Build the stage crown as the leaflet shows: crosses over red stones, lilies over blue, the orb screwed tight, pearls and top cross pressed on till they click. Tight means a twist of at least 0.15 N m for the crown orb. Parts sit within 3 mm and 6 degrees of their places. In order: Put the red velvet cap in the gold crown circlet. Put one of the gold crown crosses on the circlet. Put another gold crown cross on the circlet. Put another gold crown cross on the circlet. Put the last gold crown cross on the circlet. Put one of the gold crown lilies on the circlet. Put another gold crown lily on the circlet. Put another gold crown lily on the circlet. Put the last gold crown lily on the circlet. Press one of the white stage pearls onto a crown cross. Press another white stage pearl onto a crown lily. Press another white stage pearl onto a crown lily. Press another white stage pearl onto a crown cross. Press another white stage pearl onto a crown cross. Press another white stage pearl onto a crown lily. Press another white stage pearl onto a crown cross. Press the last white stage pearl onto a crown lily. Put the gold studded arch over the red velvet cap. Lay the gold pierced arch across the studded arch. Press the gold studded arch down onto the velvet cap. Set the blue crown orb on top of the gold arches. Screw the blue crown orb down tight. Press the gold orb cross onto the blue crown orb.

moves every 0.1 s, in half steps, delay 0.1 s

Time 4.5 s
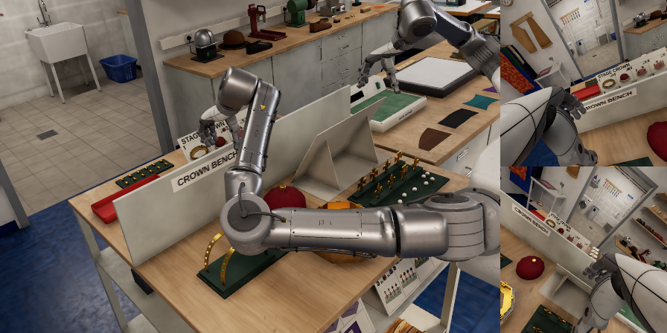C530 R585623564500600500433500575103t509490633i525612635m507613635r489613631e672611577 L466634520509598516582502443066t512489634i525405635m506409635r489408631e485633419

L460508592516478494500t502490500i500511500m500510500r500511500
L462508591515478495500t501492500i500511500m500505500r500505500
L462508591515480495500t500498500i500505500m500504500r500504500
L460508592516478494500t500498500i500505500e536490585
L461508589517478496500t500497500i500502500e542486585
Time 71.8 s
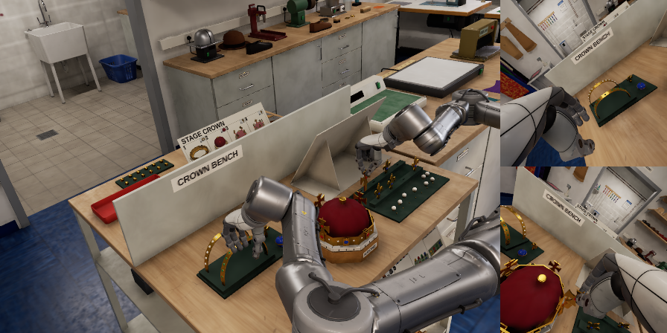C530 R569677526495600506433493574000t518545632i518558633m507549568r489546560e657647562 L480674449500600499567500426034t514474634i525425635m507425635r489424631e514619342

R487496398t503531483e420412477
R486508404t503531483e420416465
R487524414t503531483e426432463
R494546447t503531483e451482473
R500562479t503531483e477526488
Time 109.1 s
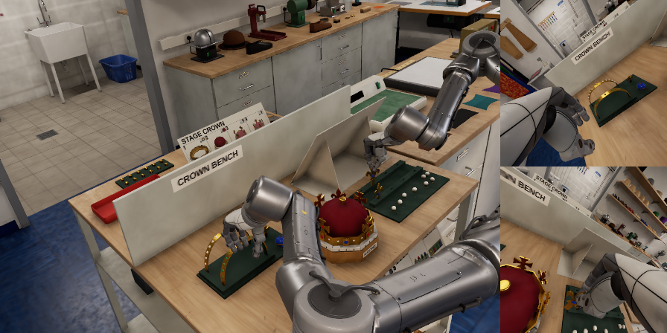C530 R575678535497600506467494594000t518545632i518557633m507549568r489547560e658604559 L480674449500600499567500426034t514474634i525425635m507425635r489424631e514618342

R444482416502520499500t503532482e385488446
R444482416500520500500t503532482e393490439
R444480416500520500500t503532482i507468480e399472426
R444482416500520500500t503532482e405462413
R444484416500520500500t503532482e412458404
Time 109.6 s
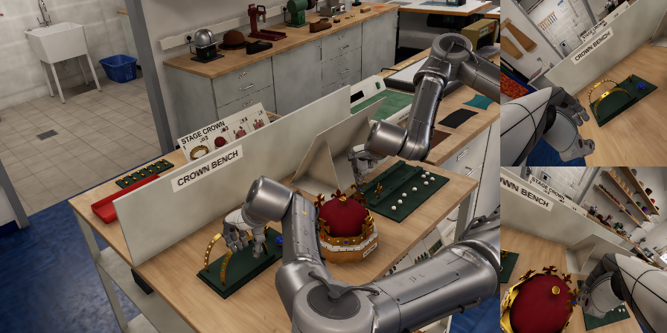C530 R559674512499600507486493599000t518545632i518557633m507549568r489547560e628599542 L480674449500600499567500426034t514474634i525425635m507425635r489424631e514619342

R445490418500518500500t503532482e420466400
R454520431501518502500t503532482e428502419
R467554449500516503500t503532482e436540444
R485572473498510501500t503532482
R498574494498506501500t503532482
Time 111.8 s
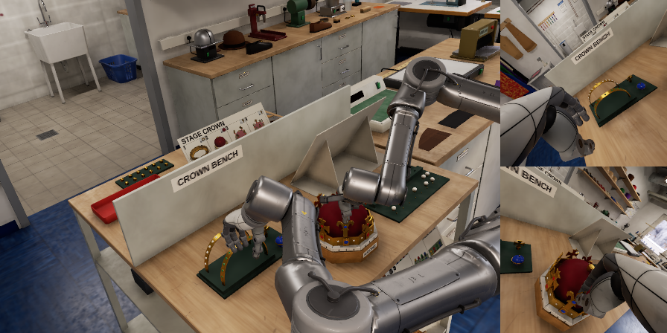C530 R547693494500600509506491599000t518545632i518557633m507549568r489547560e603605518 L480674449500600500567500426034t514474634i525425635m507425635r489424631e514619342

R507506499t502532483
R507506502t502532482
R507506505t502532482
R505506503t502532483
R503506500t502532483
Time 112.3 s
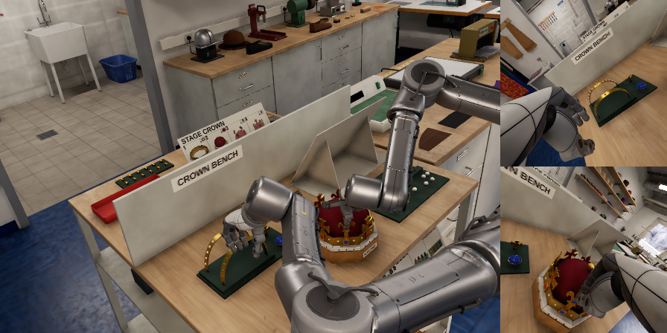C530 R548695495500599513506487599000t518545632i518557633m507549568r489547560e602606517 L480674449500600500567500426034t514474634i525425635m507425635r489424631e514619342

R502506499t502532483
R502508499t502532483
R502508499t502532483
R504508499t502532483
R504508499t502532483
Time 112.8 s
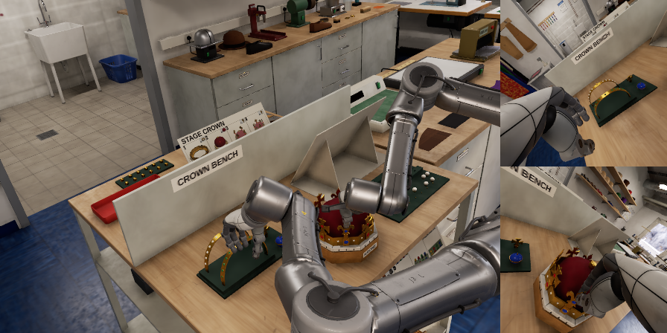C530 R548698495500599513506487599000t518545632i518557633m507549568r489547560e601608517 L480674449500600500567500426034t514474634i525425635m507425635r489424631e514619342

R503508500t502532483
R503508500t502532483
R504508499t502532483
R504506499t502532483i507467480
R503502500t502532483
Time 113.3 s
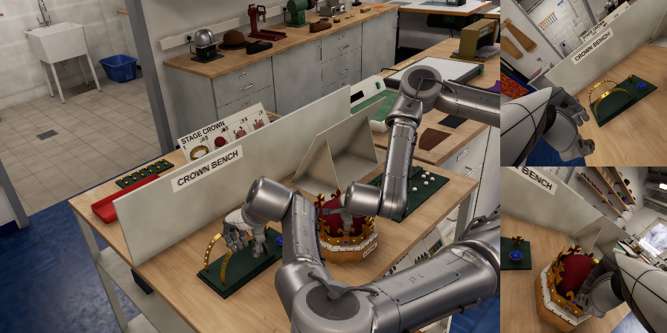C530 R548700495500599513506487599000t518545632i518557633m507549568r489547560e601610517 L480674449500600500567500426034t514474634i525425635m507425635r489424631e514619342

Rt502532483
Rt502532482
Rt502532482
Rt500521491i504479490
Rt500504499i501496499
Rt500499500i500501500
hold
Rt500500499i500500499
Rt500500499i500500499
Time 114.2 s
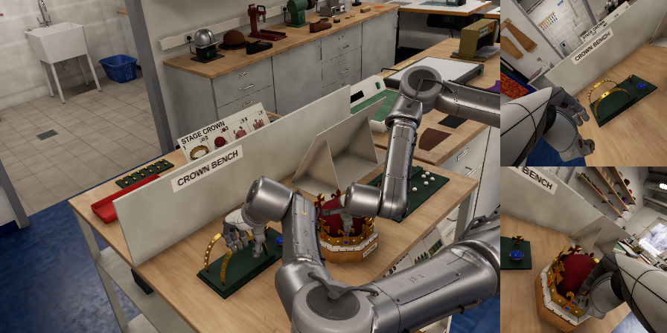C530 R548701495500599513506487599000t517542633i518559634m507549568r489547560e601610517 L480674449500600500567500426034t514474634i525425635m507425635r489424631e514619342

Rt500499500i500501500
Rt500499500i500502500
R504496499t500499500
Rt500499500m500500501r500499501
Rt499496501i499502501m500498504r500498505
R503498500i499503501m500497506r500497507
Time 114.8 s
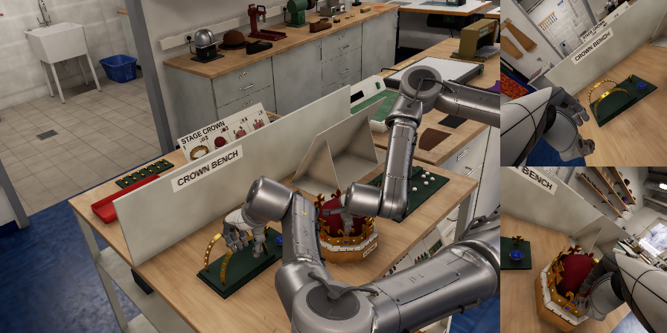C530 R548700495500599513506487599000t517541633i518561634m507549569r489546561e601610517 L480674449500600500567500426034t514474634i525425635m507425635r489424631e514619342

Rt499496501i499503501m500500506r500498507
Rm500500504r500499505
Rr500500504
R503488500t500499501i500501501m500500502
R503466500m500500502r500500501e505476496
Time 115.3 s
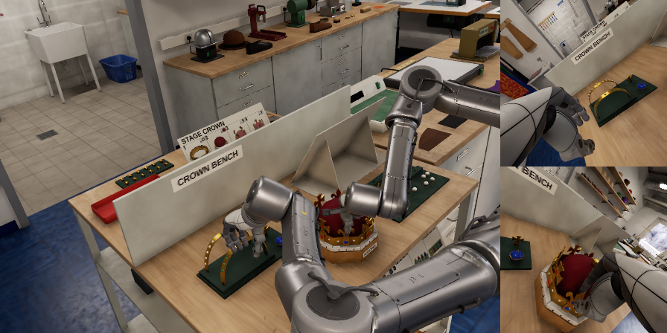C530 R548700495500599513506487599003t516536634i517565635m507546576r489544571e601610517 L480674449500600500567500426034t514474634i525425635m507425635r489424631e514619342

R505444503500498500500t500499500i500501500m500500502
R513428512500494500500t500499500m500500502
R523432530499488498500m500500502
R541462560497478500500m500501502
R553490584497472500500
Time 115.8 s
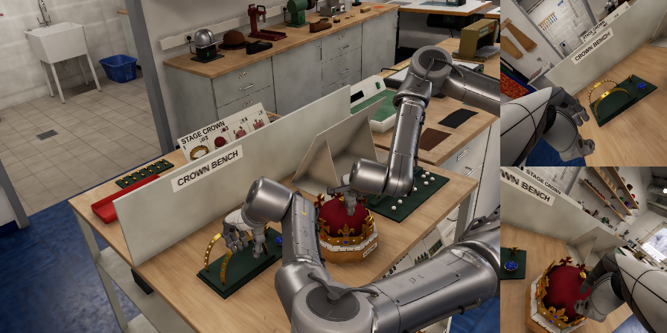C530 R551685499499599513498487599006t516535634i517566635m507547579r489544571e607599521 L480674449500600500567500426034t514474634i525425635m507425635r489424631e514619342

R559508594496470498500e586492585 L504498502500500500500
R560514591496472498500
R560516588499472498500
R560516588499472498500
R561516590497474500500e611512565
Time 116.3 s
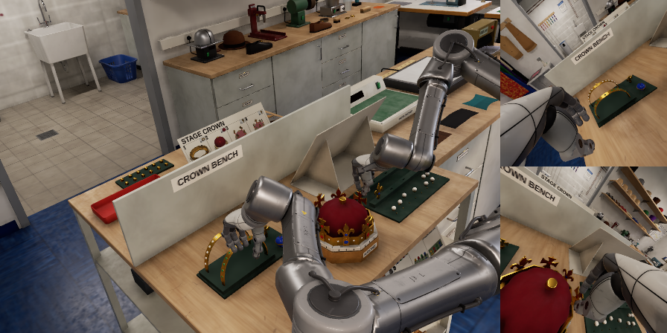C530 R566688524498599510471490595006t516534634i517567635m507547580r489544571e631597544 L480674449500600500567500426034t514474634i525425635m507425635r489424631e514618342

R560516591497474500500e616512556
R560516591497472500500e623516548
R560516591497472500500e623520539
R560516591497472500500e623520529
R557524585497474500500e609524520
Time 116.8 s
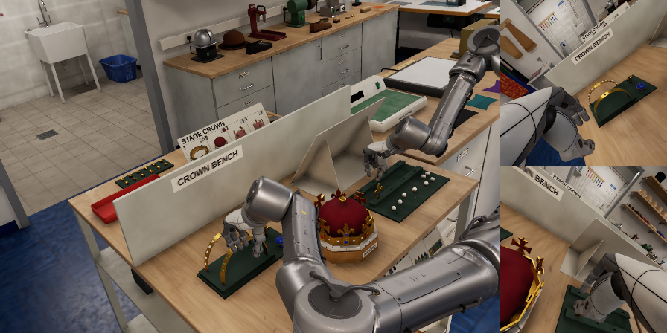C530 R581693549497600506447493584006t516534634i517567635m507547580r489544571e664601559 L480674449500600500567500426034t514474634i525425635m507425635r489424631e514618342

R546538569498478501500e581532515
R532548549498482501500
R516546525498490501500
R507534508498496501500
hold
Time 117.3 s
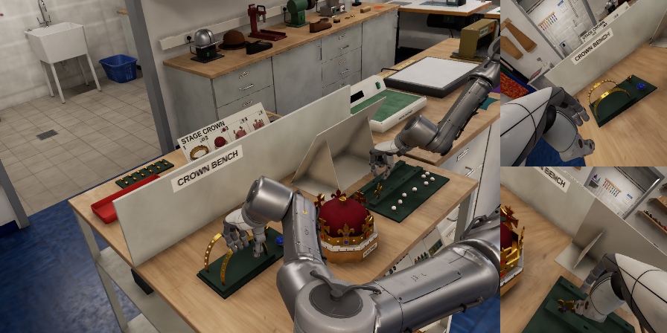C530 R589704563497600504434495575006t516534634i517567635m507547580r489544571e683609563 L480674449500600500567500426034t514474634i525425635m507425635r489424631e514618342

R502502499
hold
hold
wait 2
R500498500
hold
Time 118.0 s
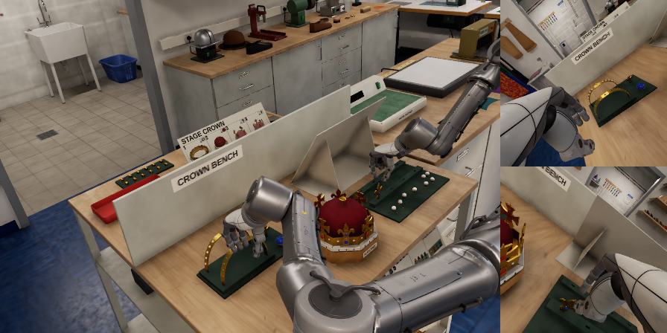C530 R589705563496600504433495574006t516534634i517567635m507547580r489544571e683610563 L480674449500600500567500426034t514474634i525425635m507425635r489424631e514618342

R502500499
hold
hold
R503520500t500501500
R503540503t501503499i500498499
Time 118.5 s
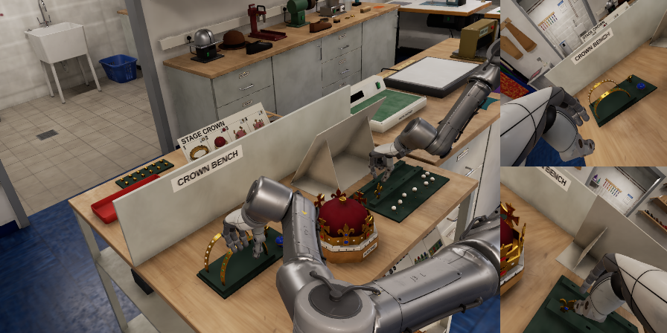C530 R589705563496600504434494574006t516534634i517567635m507547580r489544571e682611563 L480674449500600500567500426034t514474634i525425635m507425635r489424631e514618342

R503544503t501510498i501492498m500500498r500500498e484530506
R503536500t500501500i499500500m499500500r500500501
R503520497t500506498i500495498m500500499r500500499
Rt499495501i499503501m500500501r500500501
Rt499496501
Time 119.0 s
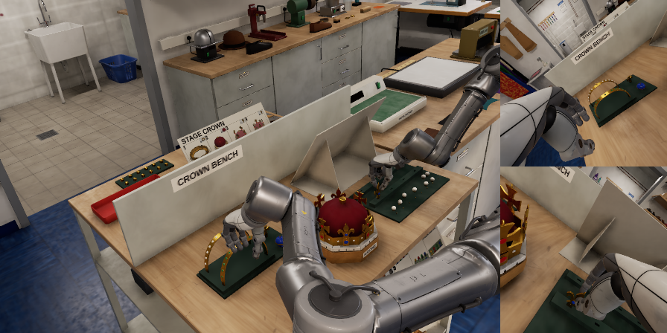C530 R589715563496600504434495574000t517540633i517562634m507547579r489544571e680617565 L480674449500600500567500426034t514474634i525425635m507425635r489424631e514618342

R503498500t499497502i499504502
Rt500503501i500499501
Rt501505500i501496500
Rt501507500i501494500
Rt501506500i501494500
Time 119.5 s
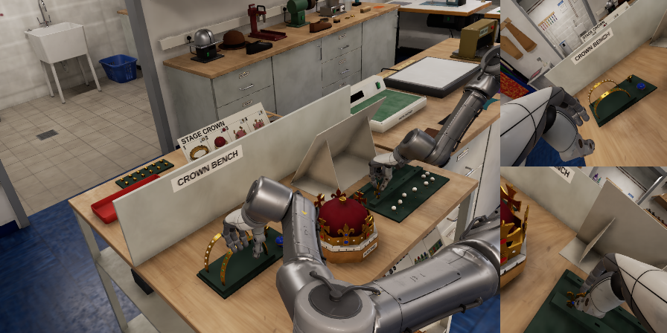C530 R589715564496600504433495574000t517540635i517563636m507547580r489544571e680617565 L480674449500600500567500426034t514474634i525425635m507425635r489424631e514618342

Ri500495500
Rt501508497i501492497
Rt502523490i504477489m500500497r500500497
Rt505536480i508465479
Rt505539477i508462476m500500497r500500497
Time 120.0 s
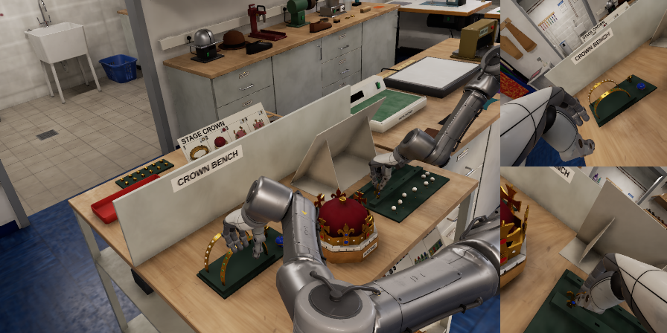C530 R589715564496600504434495574000t518545634i518558636m507547579r489544570e680617565 L480674449500600500567500426034t514474634i525425635m507425635r489424631e514618342

Rt505539477i508462476m500500497r500500497
Rt505538478m500500497r500500497
Rt505538478m500500497r500500497
Rt505538478m500500497r500501497
Rt505538478m500500497r500501497
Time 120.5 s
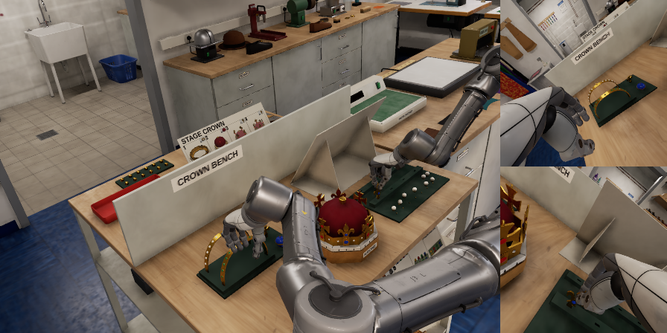C530 R589715564496600504433494574000t518546634i518558635m507548574r489544565e680617565 L480674449500600500567500426034t514474634i525425635m507425635r489424631e514618342

R503494500t505538478m500500497r500501497
R503474500t505538478m500500497
R502450496t505538478m500500497r500501498
R500430487500492500500t505538478m500501498e512450490
R495422475500484500500t505538478r500501499e512442487
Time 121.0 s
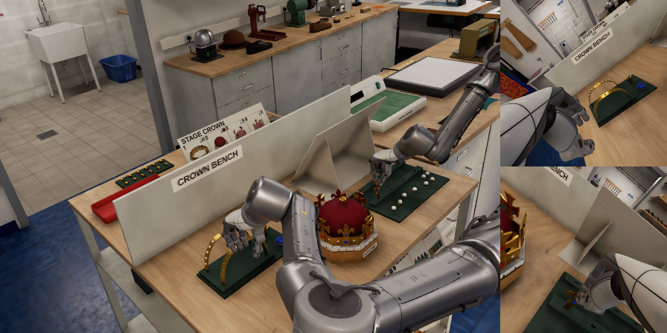C530 R589709563496600504433494574000t518546634i518558635m507548569r489545561e682614564 L480674449500600500567500426034t514474634i525425635m507425635r489424631e514618342

R488436455500474500500t505538478e505456488
R481458438500466500500t505538478e496472493
R476474426500462500500t504538478e486482496
R474480417500462503500t504538478e476488497
R476484413498462501500t504538478
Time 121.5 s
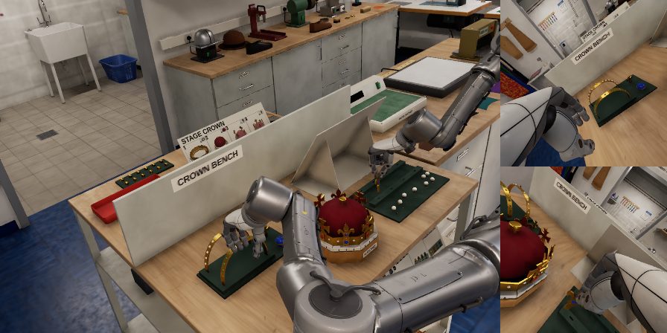C530 R584695550495600504417494555000t518546634i518558635m507549568r489546560e682603561 L480674449500600500567500426034t514474634i525425635m507425635r489424631e514618342

R476484413500462500500t504538478
R473484413498462501500t504538478
R473484416500462503500t504538478
R476484420500466503500t504538478e459486493
R480488430498470501500t504538478e457488490
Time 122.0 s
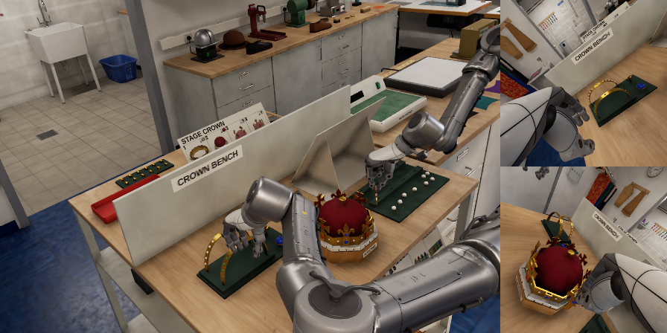C530 R577691526493600502403493522000t518546634i518558635m507549568r489546560e673601560 L480674449500600500567500426034t514474634i525425635m507425635r489424631e514618342

R486502459498480501500t504538478
R493518485498490501500t504538478
Rt504538478
R503504500t504538478
Rt504538478
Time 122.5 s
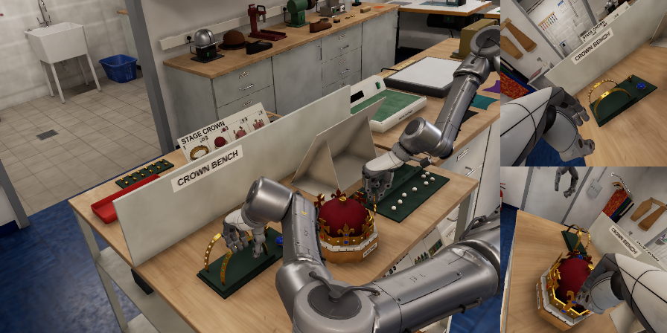C530 R573692516492600500400492506000t518546634i518558635m507549568r489546560e667602560 L480674449500600500567500426034t514474634i525425635m507425635r489424631e514618342

Rt504538478
R503498500t504538478
Rt504538478
Rt504538478
R504498502t504538478i508461475
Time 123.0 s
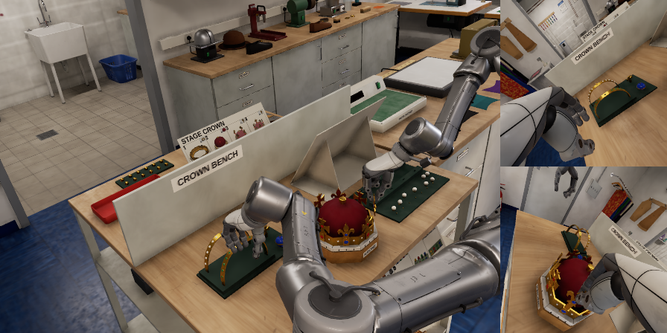C530 R573692516492600500400492506000t518546634i518558635m507549568r489546560e667602560 L480674449500600500567500426034t514474634i525425635m507425635r489424631e514618342

Rt504538478
Rt504538478
Rt504538478
Rt504538478i508461475
R504500502501500504500t504538478
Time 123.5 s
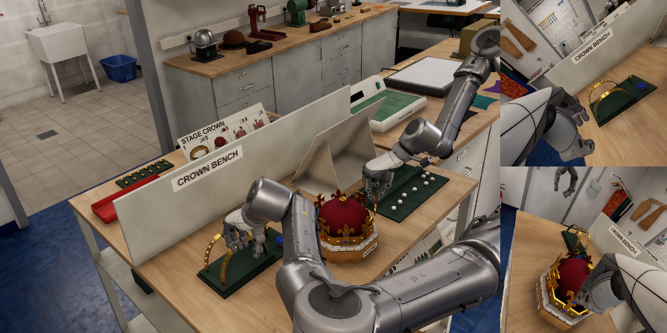C530 R573692516492600500400492506000t518546634i518558635m507549568r489546560e667602560 L480674449500600500567500426034t514474634i525425635m507425635r489424631e514618342

R504504505501500510500t504538478
R504508505500500513500t504538478
R503508503t504538478
R500506503t504538478
R498506501t504538478
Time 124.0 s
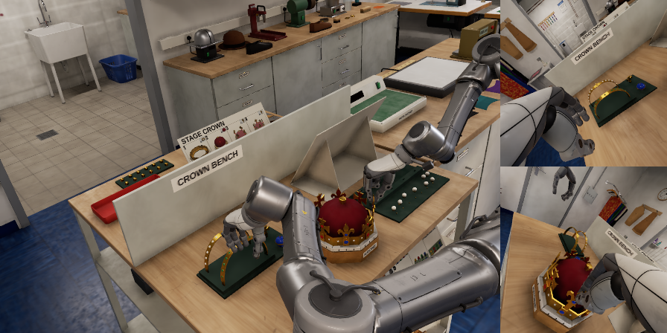C530 R573694518486599501401486506000t518546634i518558635m507549568r489546560e670609562 L480674450500600500567500426034t514474634i525425635m507425635r489424631e514618342

R500508500t504538479
R503508500500500503500t504538479
R504508499t504538478
R504508499t504538478
R503508500t504538478
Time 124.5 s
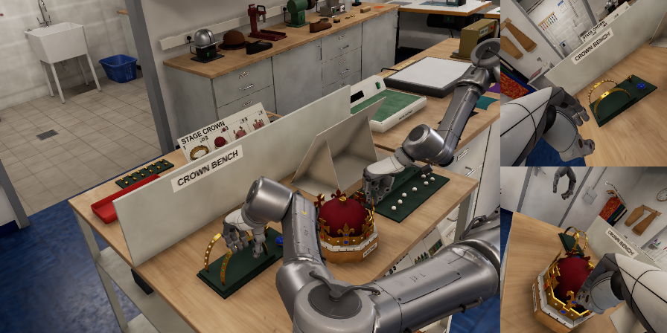C530 R572697518485599501401485506000t518546634i518558635m507549568r489546560e670612563 L480674449500600500567500426034t514474634i525425635m507425635r489424631e514618342

R503508500t504538479
R502508499t504538479
R502508499t504538479
R504508499t504538479
R504508499t504538479
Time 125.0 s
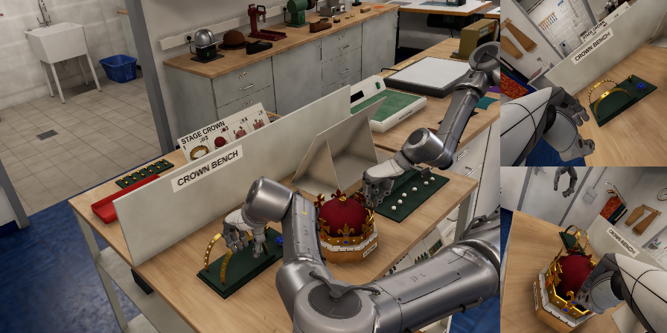C530 R572699518485599501401485506000t518546634i518558635m507549568r489546560e670615563 L480674449500600500567500426034t514474634i525425635m507425635r489424631e514618342

R503506500t503538479
Rt503538479
R503500500t503538479
Rt503538479
Rt503538479
Rt502526488i505473486
Rt500506498i501493498
Rt500499500i500501500
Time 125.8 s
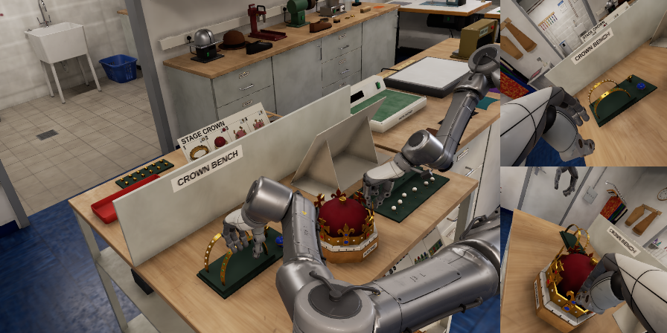C530 R572701518485599501401485506000t518545634i518558635m507549568r489546560e669616564 L480674449500600500567500426034t514474634i525425635m507425635r489424631e514618342

hold
Ri500500499
Rt500500499i500500499
Rt500497500i500503500
Rt499492500i499507500m500498503r500498504
